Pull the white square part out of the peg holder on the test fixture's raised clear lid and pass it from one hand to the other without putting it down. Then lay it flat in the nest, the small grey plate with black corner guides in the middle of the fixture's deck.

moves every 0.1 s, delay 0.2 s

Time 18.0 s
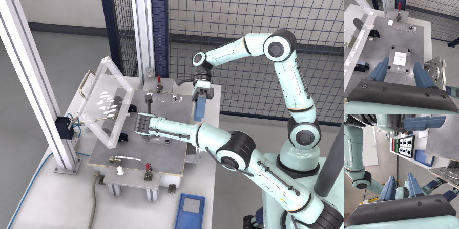C547 R524719453490539409484590541034e589659480 L484737465510573568599500486068e544683390

done
